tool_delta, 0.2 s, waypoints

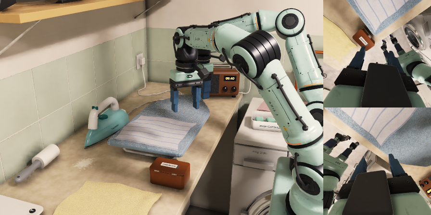R 144 444 1278, -1 100 0, -46 -1 89, 66. L 72 412 1057, -1 100 0, 93 1 35, 66. Camera 654, 0 37 93, 100 1 0

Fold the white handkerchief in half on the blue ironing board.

R533522574499501437500 L547482598501501561500
